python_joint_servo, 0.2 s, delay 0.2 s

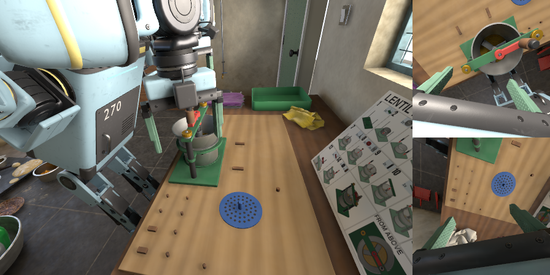R joints 150 53 -110 112 -69 90 115, 446 -266 1081, 1 -1 -100, 87 50 0, 110. L joints 131 25 -78 112 -70 101 -129, 385 62 1111, 2 -1 -100, -64 -77 0, 110. Torso joints 424. Base. Camera 555 -554 1265, -21 83 -52, 98 20 -9
right.servo_j([2.612, 0.926, -1.924, 1.955, -1.200, 1.579, 2.011])
right.gripper.move(0.110)
left.servo_j([2.279, 0.430, -1.361, 1.960, -1.227, 1.758, -2.248])
left.gripper.move(0.110)
torso.move(0.424)
base.move(0.000, 0.000, 0.000)

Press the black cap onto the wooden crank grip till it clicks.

finish()
